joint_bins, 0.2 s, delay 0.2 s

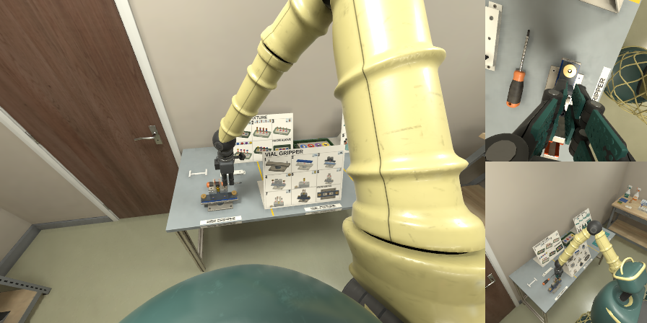R joints 138 6 22 119 -42 -29 148, 620 -75 173, 0 0 -100, -99 11 0, 9. Torso joints 776. Camera 131 -20 750, 71 -18 -68, -24 -97 0

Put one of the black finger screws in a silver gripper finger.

127 127 127 128 128 130 128 0 128
